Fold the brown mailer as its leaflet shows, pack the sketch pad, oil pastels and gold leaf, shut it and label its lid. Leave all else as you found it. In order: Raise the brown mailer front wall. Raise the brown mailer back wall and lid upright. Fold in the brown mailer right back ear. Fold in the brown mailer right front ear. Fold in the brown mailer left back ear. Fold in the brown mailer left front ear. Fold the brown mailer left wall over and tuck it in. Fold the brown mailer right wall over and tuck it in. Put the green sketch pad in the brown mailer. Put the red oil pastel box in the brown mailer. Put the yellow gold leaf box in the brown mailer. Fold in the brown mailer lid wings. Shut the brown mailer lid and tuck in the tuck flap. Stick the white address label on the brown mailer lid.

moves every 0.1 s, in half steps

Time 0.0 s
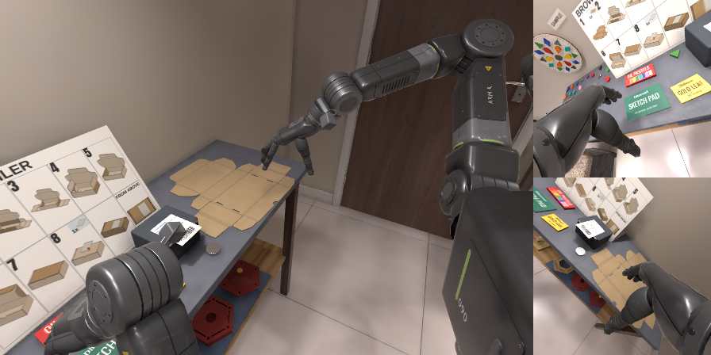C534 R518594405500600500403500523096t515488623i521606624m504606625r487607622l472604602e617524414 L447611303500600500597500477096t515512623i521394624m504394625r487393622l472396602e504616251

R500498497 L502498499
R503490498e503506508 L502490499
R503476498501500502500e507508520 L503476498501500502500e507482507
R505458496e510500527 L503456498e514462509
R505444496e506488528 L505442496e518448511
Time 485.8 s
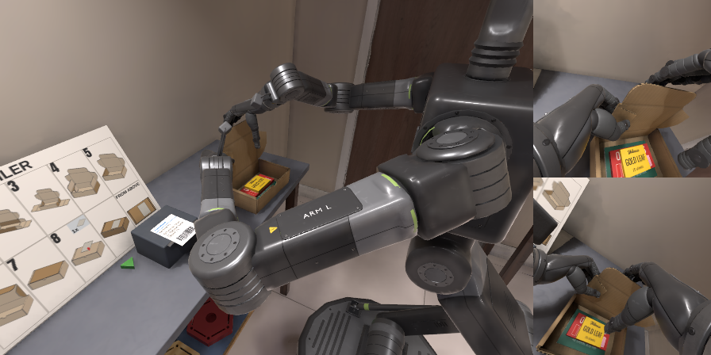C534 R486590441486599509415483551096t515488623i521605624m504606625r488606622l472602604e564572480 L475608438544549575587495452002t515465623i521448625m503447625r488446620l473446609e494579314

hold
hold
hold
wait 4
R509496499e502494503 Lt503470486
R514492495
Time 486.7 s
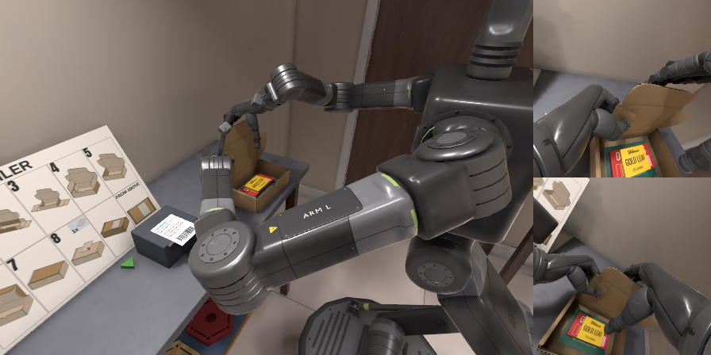C534 R486590441486599509415483551096t515488623i521605624m504606625r488607622l472604602e565572480 L475608438544549575587495452002t515465623i521448625m503448625r488446620l472446609e494579314

R519490492501500502500
R522490489502500503500
R525494487505500506500
R527502486505500511500
R527510486508500514500
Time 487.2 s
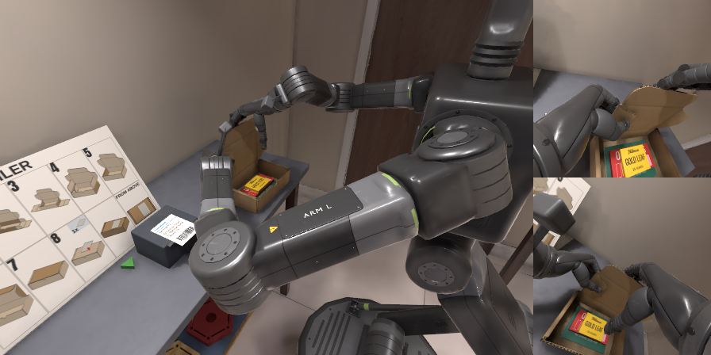C534 R491589438481597512416477550096t515487623i521608623m504606625r488607622l472604602e565572480 L476608438544549575587495452002t515465623i521449625m503448625r488446620l472446609e494578314

R525512487508500514500
R525516487509500513500
R525520487509500516500i500496502 Li499519491m501510495l501503499
R523524488509500516500i500494502
R523530491508500514500r500499500
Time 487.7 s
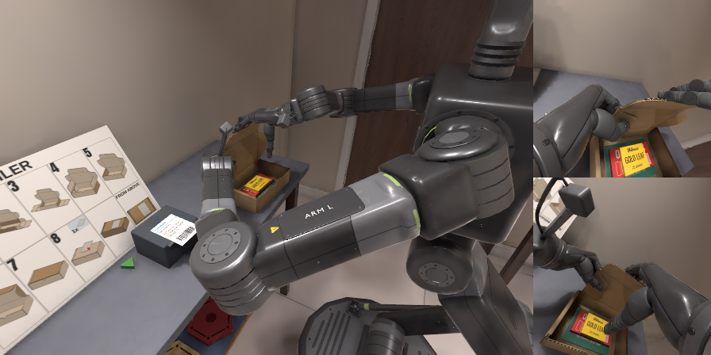C534 R495592435468593519421462548096t515487623i521610622m504608625r488608621l472604602e568576481 L476608438545549575587495451002t514467624i520451625m503449625r488446620l472446609e494578314

R519534492508500511500i500491503m500498501e510516503 Lt505467485i499517491m502508495
R517538493507500510500i500490503
R512542496506500508500i500489504m500496501r500498501
R510542497504500505500i500488504r500498501 L497506502
R506540498i500487504m499495501r500497501
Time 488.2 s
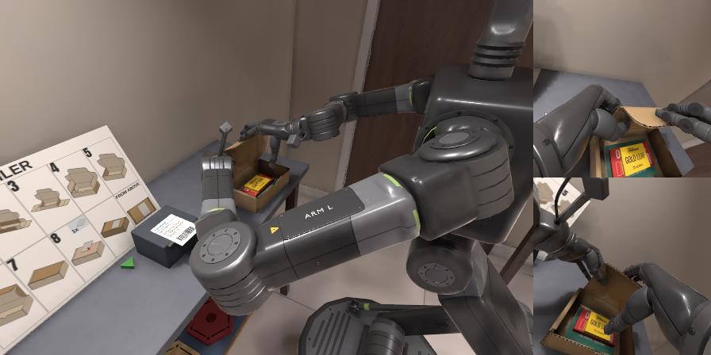C534 R498598434459588524425452545096t515487623i521606624m504608625r488607622l472604602e570580481 L476608438544549575587495451002t514467623i521451625m504448624r488446620l473446609e494578314

R503538500500500497500i500486503
R500532503i500487503m500495501r499500500
R500526503r500501500
R501520502i499490502
hold
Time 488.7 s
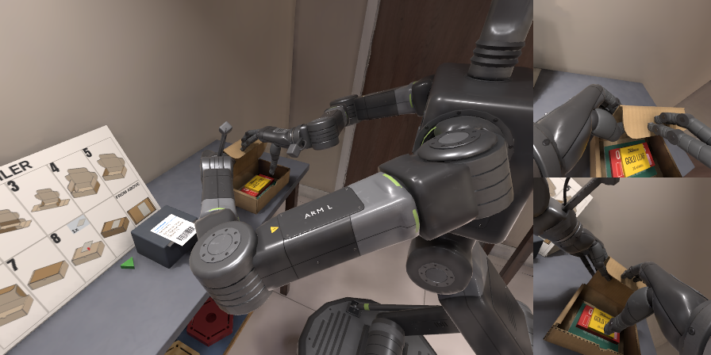C534 R498603433459588525425452545096t515488623i521596626m504607625r488607622l472604602e572583481 L476608438544549575587495452002t515466623i522450625m504448624r488446620l473446609e494578314

hold
Ri500496501
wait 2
Ri500497500
Ri500498500m500495500
hold
Ri500497501m500496501
